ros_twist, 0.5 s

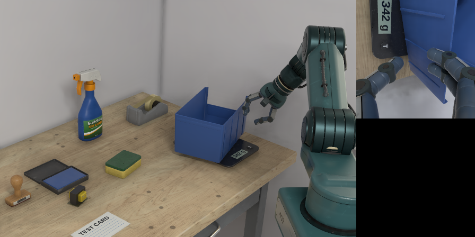R 91 -607 136, 48 -30 -82, 70 -44 57, 26, tips 0 -21 122, 10 19 123, -10 20 123. Camera 488 902 862, -11 -89 -44, -99 9 5

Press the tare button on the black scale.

twist: {linear: {x: -0.008, y: -0.045, z: -0.154}, angular: {x: -0.05, y: -0.05, z: -0.30}}
gripper: {position: 0.010}
thumb: {thumb_x: 0.000, thumb_y: 0.009, thumb_z: 0.000}
index: {index_x: 0.000, index_y: -0.007, index_z: 0.000}
middle: {middle_x: 0.000, middle_y: -0.008, middle_z: 0.000}
